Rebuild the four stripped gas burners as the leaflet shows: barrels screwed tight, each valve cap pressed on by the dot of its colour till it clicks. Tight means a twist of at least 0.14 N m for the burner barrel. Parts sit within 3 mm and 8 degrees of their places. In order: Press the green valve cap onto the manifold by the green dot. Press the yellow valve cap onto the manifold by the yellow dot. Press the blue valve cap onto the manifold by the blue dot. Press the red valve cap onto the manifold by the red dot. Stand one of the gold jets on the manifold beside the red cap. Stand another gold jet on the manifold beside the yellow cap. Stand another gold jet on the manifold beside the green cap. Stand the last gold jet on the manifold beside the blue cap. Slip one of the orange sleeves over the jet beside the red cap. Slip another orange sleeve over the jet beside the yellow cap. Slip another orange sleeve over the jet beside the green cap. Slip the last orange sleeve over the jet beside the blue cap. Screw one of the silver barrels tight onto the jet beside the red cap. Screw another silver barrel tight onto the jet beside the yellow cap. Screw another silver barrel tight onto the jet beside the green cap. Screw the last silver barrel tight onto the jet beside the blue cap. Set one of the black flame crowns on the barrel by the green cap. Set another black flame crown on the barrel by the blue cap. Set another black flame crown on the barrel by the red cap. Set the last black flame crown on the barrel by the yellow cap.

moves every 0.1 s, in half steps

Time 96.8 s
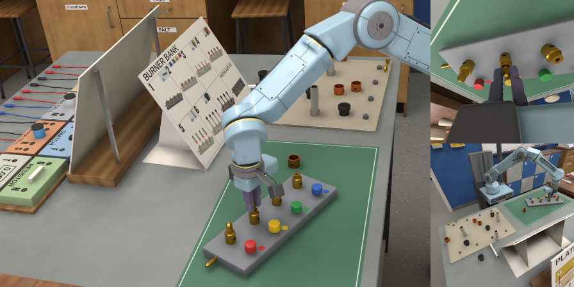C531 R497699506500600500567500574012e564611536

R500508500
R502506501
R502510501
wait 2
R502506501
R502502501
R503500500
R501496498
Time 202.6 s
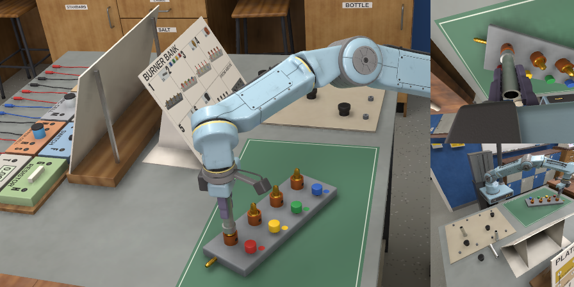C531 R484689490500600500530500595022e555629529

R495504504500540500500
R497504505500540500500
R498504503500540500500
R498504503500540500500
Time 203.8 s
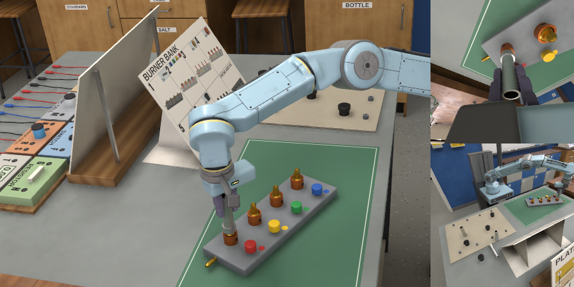C531 R482689492500600500586500551022e555629527

R500504503500512500500
R500504503500522500500e498502506
R499504504500526500500e498502506
R499504504500526500500e500500503
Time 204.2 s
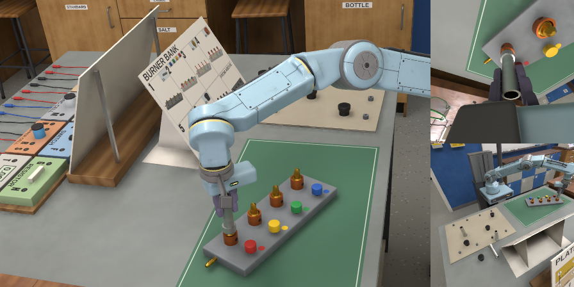C531 R482689492500600500593500537022e555629528

R499504504500526500500e499498502
R500504503500526500500
R500504503500516500500
hold
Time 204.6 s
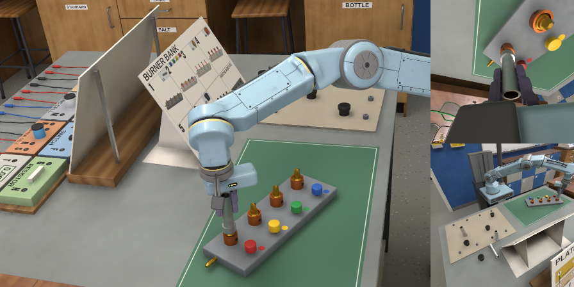C531 R482689492500600500597500524022e555629527

hold
R500504503500518500500
R500504503500534500500
R502504504500538500500
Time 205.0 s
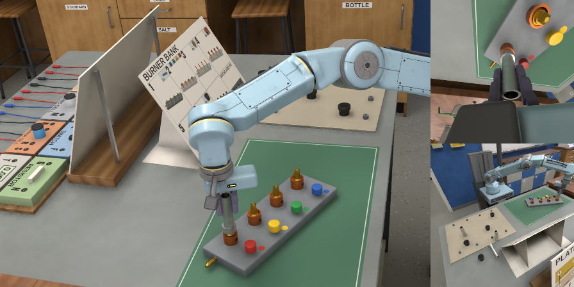C531 R482689493500600500599500511022e555629527

R502504504500538500500
R502504504500538500500
R502504504500536500500
R502504501500522500500
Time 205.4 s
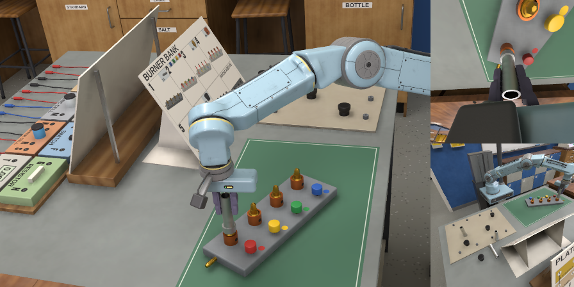C531 R482689493500600500598500481022e556628527

R502504501
hold
hold
R502504501500516500500
R502504504500532500500
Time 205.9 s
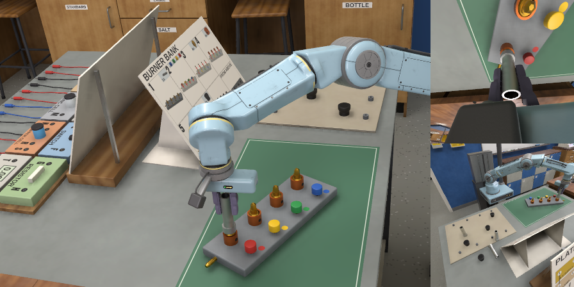C531 R482689494500600500597500476022e556627527

R502504504500538500500
R502504504500538500500
R502504504500540500500
R503504502500536500500
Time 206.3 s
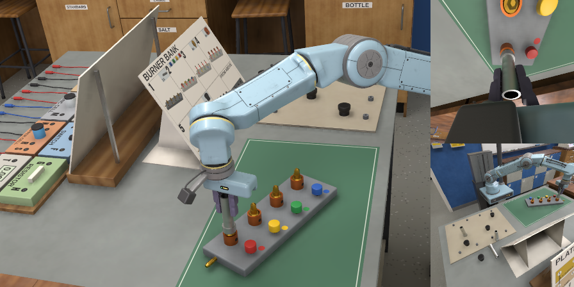C531 R483689494500600500586500449022e557626526

R503504502500522500500
R502504501
R502504501500502500500
hold
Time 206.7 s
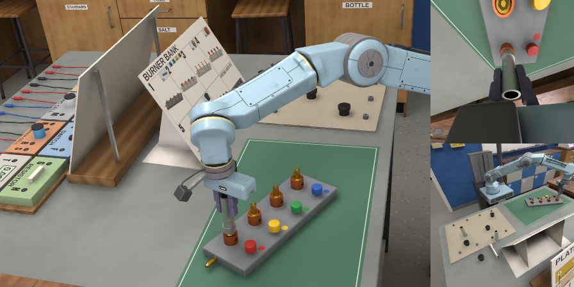C531 R483689495500600500580500440022e557626526

R502504501500502500500
R502504501500516500500
R503504502500530500500
R503504502500536500500
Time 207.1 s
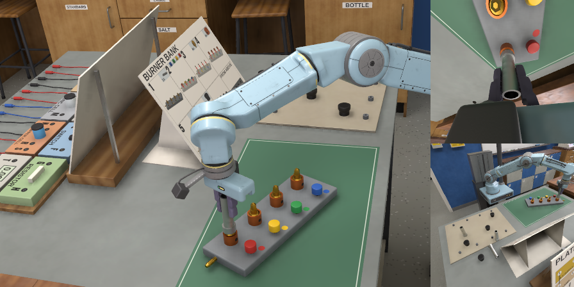C531 R483689495500600500570500429022e558625526

R503504502500538500500e500498503
R503504502500538500500e500496503
R503504502500538500500e503494500
R503504502500538500500
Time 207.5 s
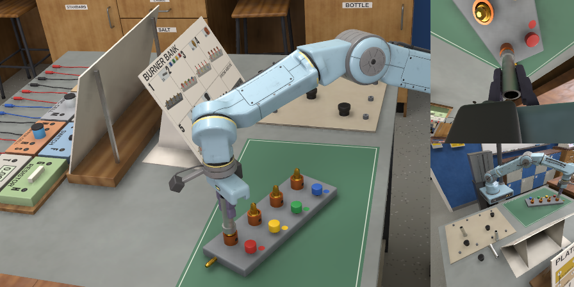C531 R484689495500600500548500412022e558624526

R504504501500538500500
R504504501500538500500
R503504502500536500500
R502504501500522500500
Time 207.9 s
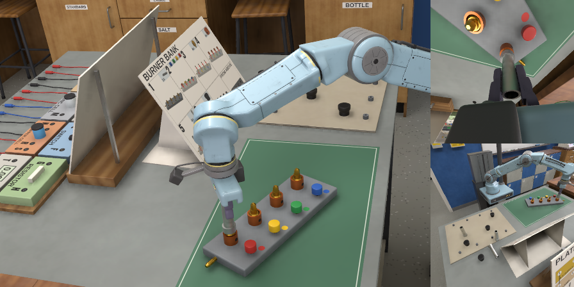C531 R485689495500600500523500403022e559623525

R502504501500508500500
hold
hold
R500500500
R500498500
R500496500
R500494500
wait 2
R500496500
R500498500500500500515
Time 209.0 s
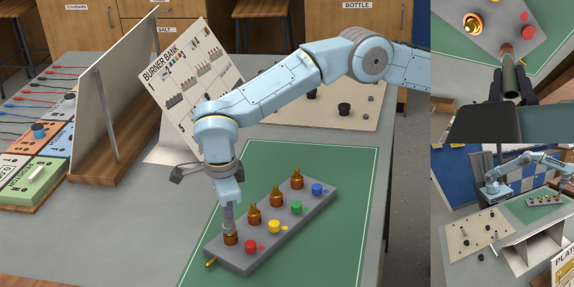C531 R485689495500600500522500402022e559623525

R500498500500500500509
hold
hold
hold
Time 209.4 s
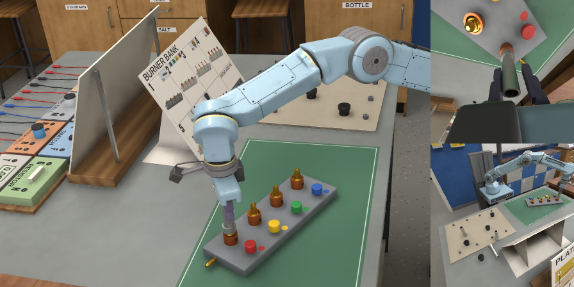C531 R484689496500600500521500402031e559623525

R500502503500492500500
R498502506500482500500
R497502505500472500500
R494502501500466500500
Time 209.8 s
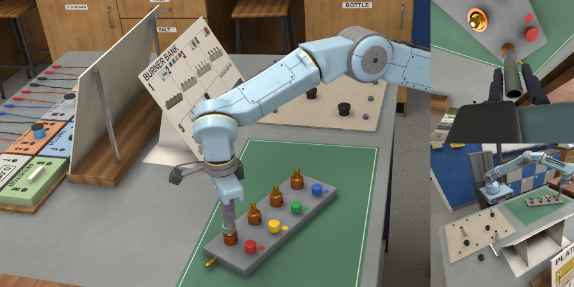C531 R484689496500600500534500406031e559623525

R495500497500462500500
R495500497500462500500
R495500497500462500500
R495500497500460500500
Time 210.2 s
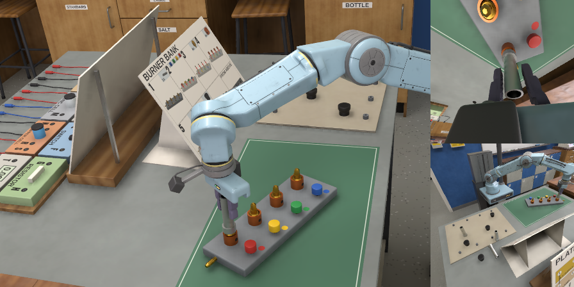C531 R483689496500600500559500420031e558625526

R497500498500462500500
R497500498500462500500
R497502498500462500500
R497502498501462498500
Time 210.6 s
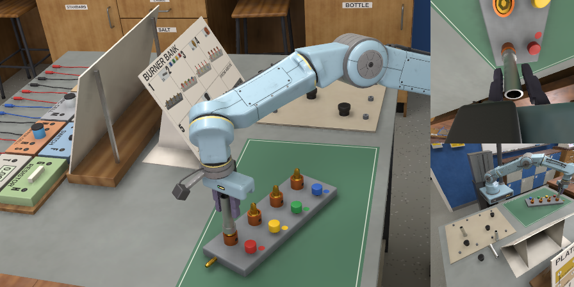C531 R482689495500600500578500438031e557626526

R498500496500462500500
R497500493500462500500
R498500496500462500500
R498500496500462500500
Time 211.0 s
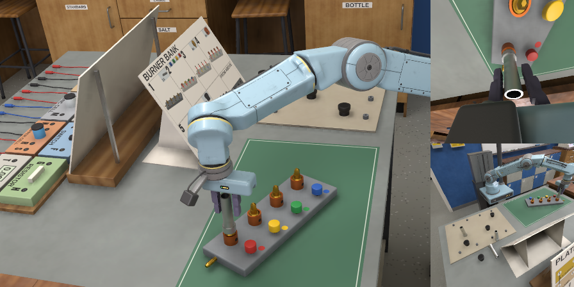C531 R482689494500600500593500463031e556628526

R498500496500462500500e495508507
R499500494500462500500
R499502494500462500500
R500498493500462500500
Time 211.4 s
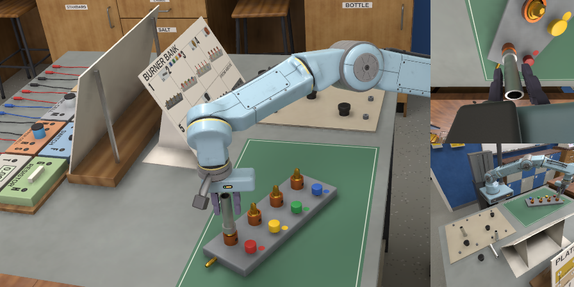C531 R481689493500600500600500495031e555629527

R501500496500462500500
R501502496500462500500
R501500496500460500500
R501500496500462500500
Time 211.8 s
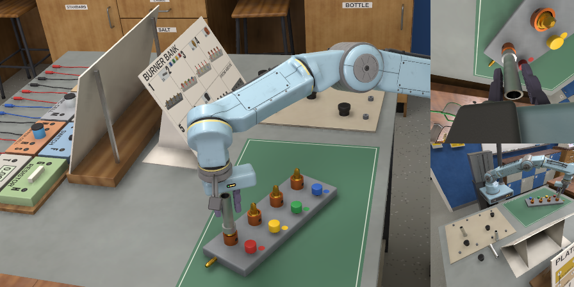C531 R482689492500600500597500525031e555630527

R501500496500462500500
R502500497500462500500
R502500497500462500500
R502498497500462500500
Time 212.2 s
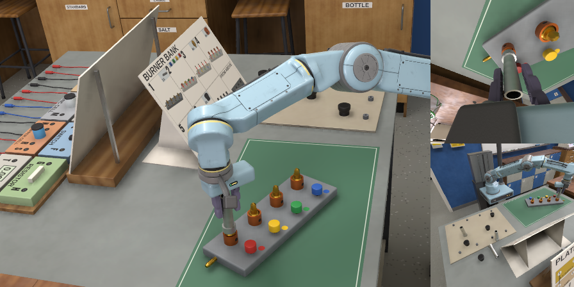C531 R482689491500600500585500552031e555630527

R502500497500462500500
R502500497502462501500
R502500497500462500500
R503500495500460500500
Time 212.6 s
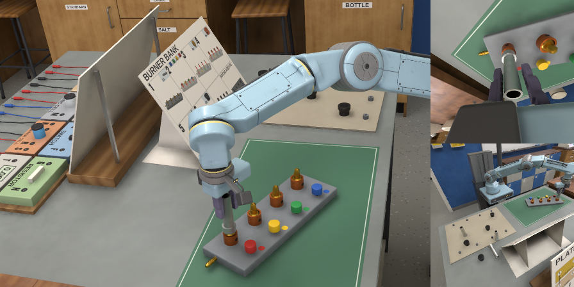C531 R482689490500600500567500575031e555630527

R502502497500462500500
R504500498500462500500
R504500498500462500500
R504498498500462500500
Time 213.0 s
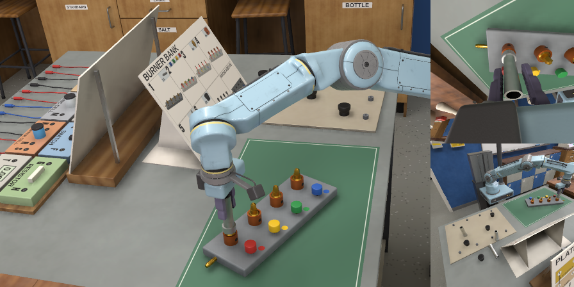C531 R483689490500600500542500591031e555629528

R504500498500462500500e499500509
R506500499500462500500e497500510
R504500498500462500500e500498507
R504500498500462500500
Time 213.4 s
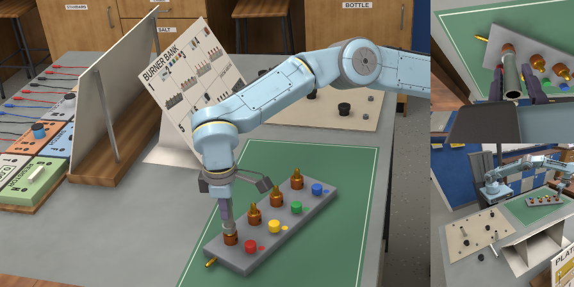C531 R484689489500600500514500599031e555629529

R504500501500462500500
R504500501500462500500
R506500499500460500500
R506500499500462500500
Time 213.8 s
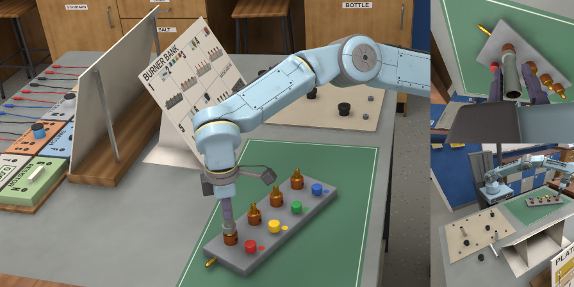C531 R485689489500600500487500599031e555628530

R504500501500462500500
R504498501500462500500
R503500502500462500500
R505500503500462500500
